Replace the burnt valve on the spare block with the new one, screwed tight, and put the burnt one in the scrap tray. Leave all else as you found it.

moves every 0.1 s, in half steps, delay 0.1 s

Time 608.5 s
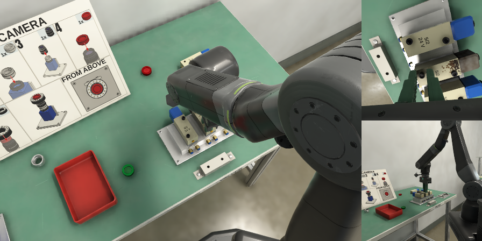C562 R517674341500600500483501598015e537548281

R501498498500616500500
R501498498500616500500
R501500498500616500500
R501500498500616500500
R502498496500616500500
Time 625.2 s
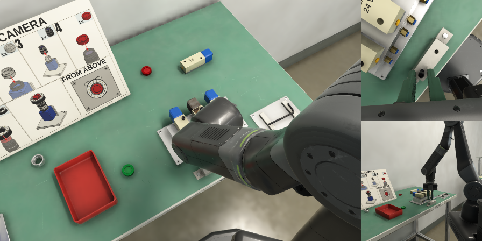C562 R518683318500600501593500464018e536546272

R502438508500564500500
R500430521500586500500
R497440544500598500500
R495464575500602500500
R492486598500604500500
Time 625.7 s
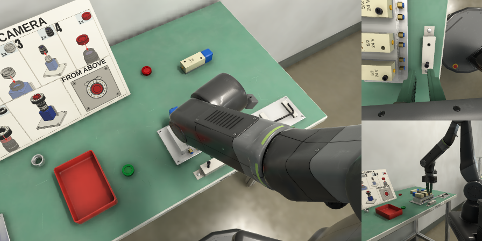C562 R518668323500600501553500415018e544543265

R489494603500604500500
R488498596500602500500
R490508586502598501500
R493518567503588499500
R496528537503568499500
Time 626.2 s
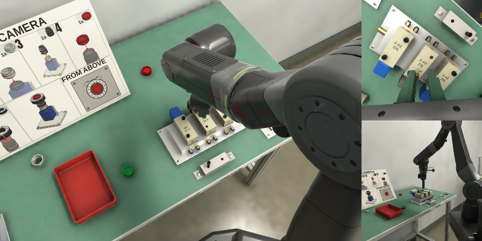C562 R515666350500600499459500409018e537549282

R500530512502544501500
R503516499500520500500
hold
hold
hold
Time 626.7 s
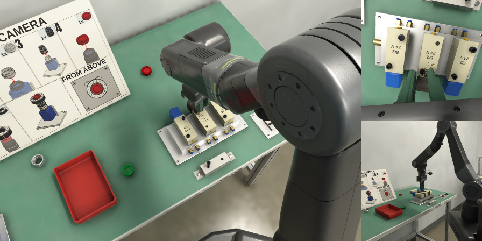C562 R514672355501600499429500430018e534552289

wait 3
R502498496
hold
hold
R503504499502500501500
R503510499
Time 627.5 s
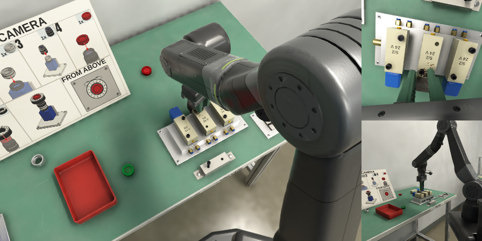C562 R514672355501600499429500429018e534552288

R504510497501500503500
R501508498501500503482
R501504498
hold
hold
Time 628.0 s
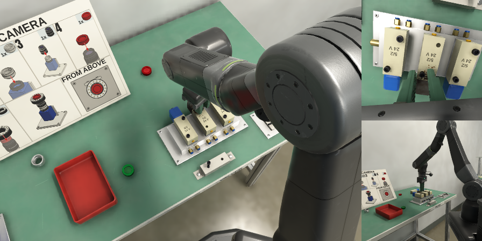C562 R514674355499600500429500429018e534552289

hold
hold
hold
hold
R503498499500492500500
R503498499500450500500
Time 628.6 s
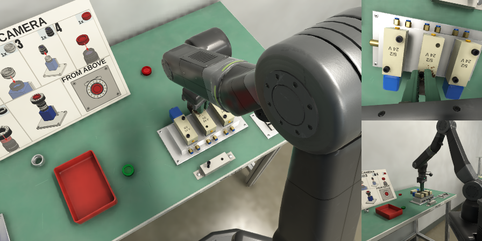C562 R514674354499600500429500429008e534552289

R503498499500406500500
R502496501500388500500
R500496500500384500500
R500496500500384500500
R500496500502384501500
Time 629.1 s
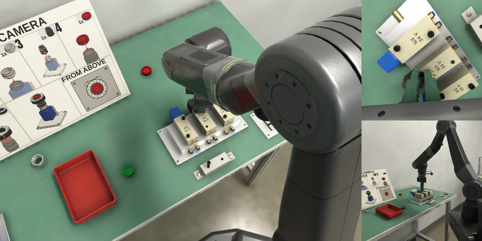C562 R514674355500600500503500400008e534553289

R500496500502384501500
R500496500500384500500
R501496498500384500500
R501496498500384500500
R501496498500384500500
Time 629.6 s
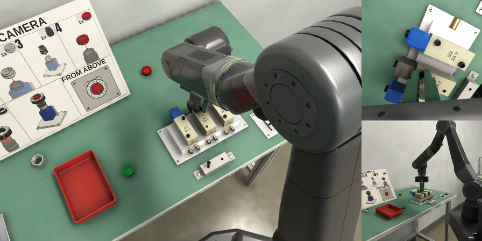C562 R514674355500600499591500458008e534553290

R501496498500384500500
R502496496500384500500
R502496496500384500500
R504496497500384500500
R504496497500384500500
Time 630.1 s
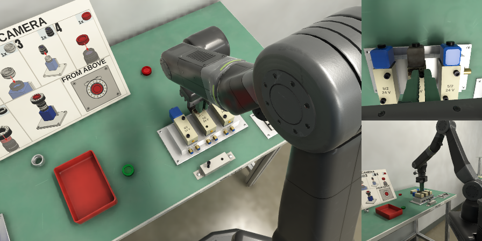C562 R514674354501600500578500563008e533553289

R503496499500384500500
R503496499500384500500
R503496499500384500500
R503496499500384500500
R503496499500384500500
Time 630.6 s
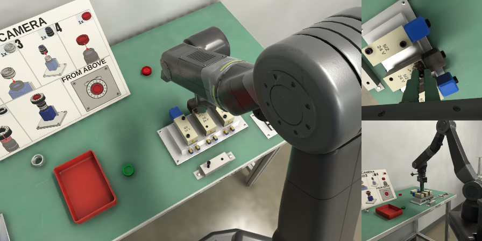C562 R514674354500600500478500597008e534552289

R503496499500384500500
R503496499502384501500
R503496499502384501500
R502496501500384500500
R502496501500392500514
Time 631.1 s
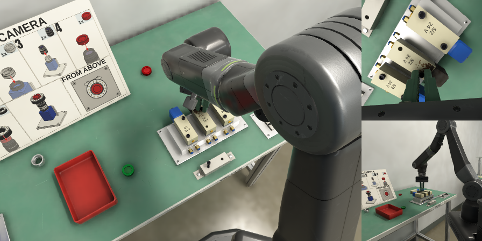C562 R514674354500600500403500523008e534552289

R504496502502434501508
R504496502503488499500
R503496499501550498500
R499500497500596500500
R501500498502614501500
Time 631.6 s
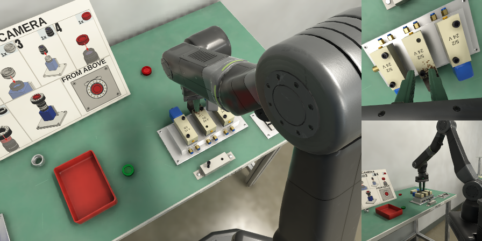C562 R514674355501600500401501489022e534552289

R501498498500616500500
R501498498500616500504
R501500498500616500500
R502500496500616500500
R502498496500616500500
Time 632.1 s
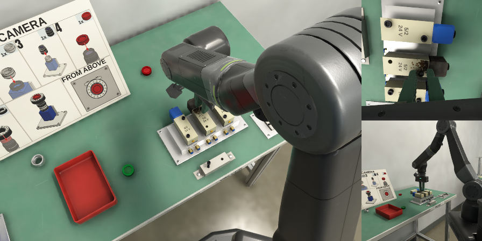C562 R514674355501600500445500584016e534552289

R501498498500616500500
R501498498500616500500
R504500497500616500500
R504500497500616500500
R501498498500616500500
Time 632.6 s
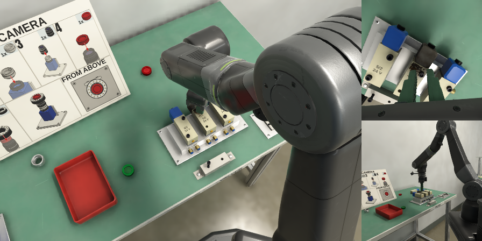C562 R514674354501600500551500586016e534552289

R501498498500616500500
R501498498500616500500
R501498498500616500500
R501498498500616500500
R503500499500616500500
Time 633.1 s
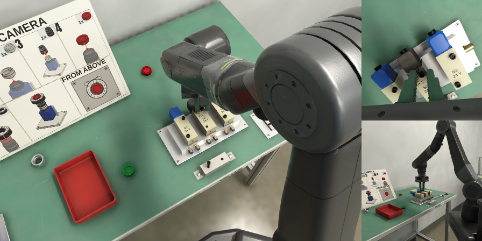C562 R514674355500600499600500493016e534553289

R503500499502616501500
R501498498502616501500
R501498498500616500500
R503498499500616500500
R503498499500616500500
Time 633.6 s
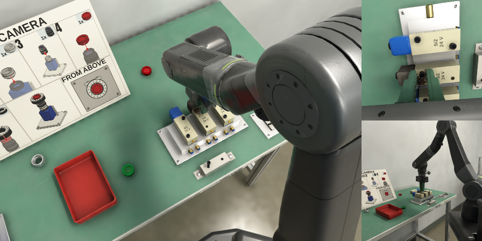C562 R514674355500600500538500407016e534552289

R501498498500616500500
R501500498500616500500
R501500498502608501484
R501498498502564501500
R501498498500518500500
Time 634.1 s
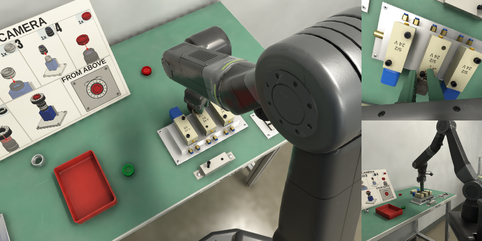C562 R514674355499600500435500424016e534552289

hold
hold
hold
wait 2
R503500499500450500500
R504502497500400500500
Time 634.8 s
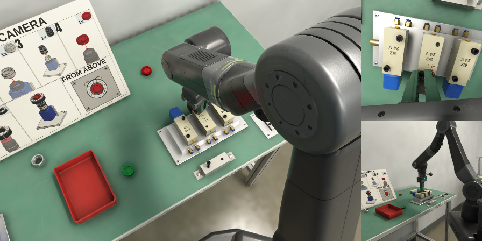C562 R514674355500600500429500429008e534552289

R505502496500384500500
R505500496500384500500
R505500496500382500500
R505500496500382500500
R504500497501382498500
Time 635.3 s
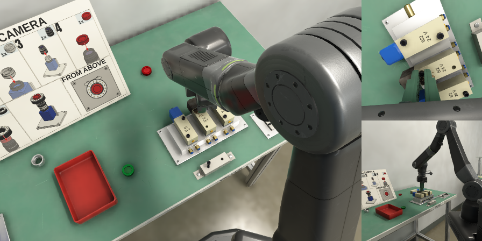C562 R514674354499600500524500403008e534552289

R504500497501382498500
R505500498501382498500
R504500500500384500500
R504500500500384500500
R503500499501384498500
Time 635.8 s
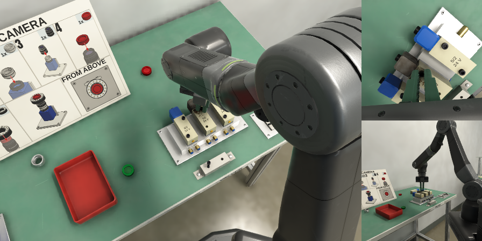C562 R514674354499600499598501480008e534552289

R502500501501384498500
R502500501500384500500
R502500501500384500500
R502500501502384501500
R503498499502384501500
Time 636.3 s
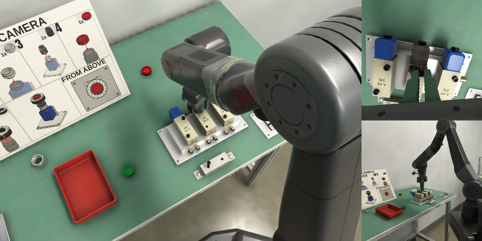C562 R514674354500600499562500579008e534553289

R501498498500384500500
R501498498500384500500
R501500498500384500500
R501500498500384500500
R502500496500384500500
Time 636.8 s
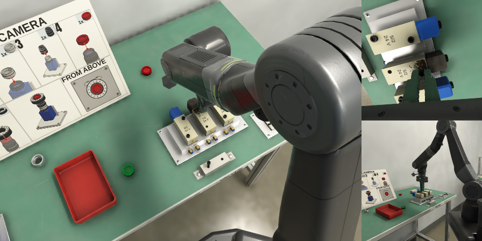C562 R514674354501600500457500590008e534552289

R502500496500384500500
R502500496500384500500
R502498496500384500500
R500498496500392500514
R501498494500436500508
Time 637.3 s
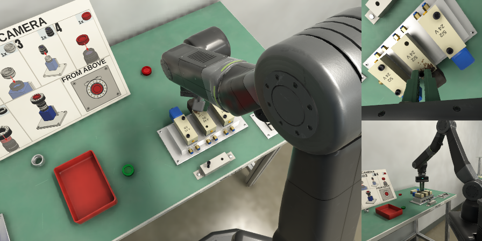C562 R514674355500600501400500501008e534552289

R501498494500490500500
R501498494499548502500
R501498494499594502500
R501498498500614500500
R503500499500618500500
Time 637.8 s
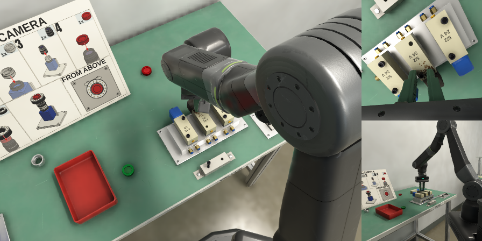C562 R514674354500600501400500509016e534552289

R503500499500616500500
R503500499500616500500
R503498499500616500500
R503498499500616500500
R503498499500616500500
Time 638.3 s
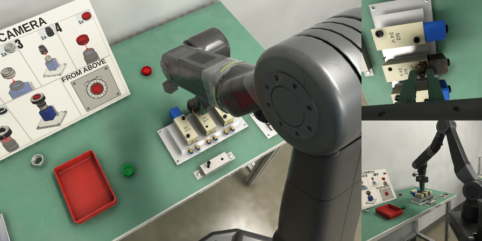C562 R514674354501600500465500594016e534552289

R501500498500616500500
R501500498500616500500
R501498498500616500500
R501498498500616500500
R501498498500616500500
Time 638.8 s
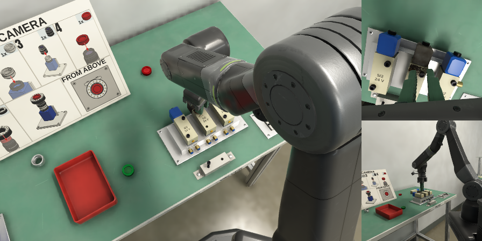C562 R514674354501600499568500573016e533553289

R501498498502616501500
R503498499502616501500
R503498499499616502500
R501498498499616502500
R501498498500616500500
